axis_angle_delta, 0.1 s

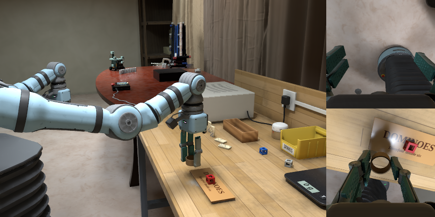R 496 -443 828, 0 0 -100, -50 -87 0, 38. L 552 212 829, 0 0 -100, 0 -100 0, 120. Camera -227 -792 1211, 82 51 -27, 52 -85 -3

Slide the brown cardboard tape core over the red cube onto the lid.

right position: -0.7 -2.9 0.3; rotation: -0.97 -0.23 -0.05 0.3; gripper: 3.5
left position: 0.0 0.0 0.0
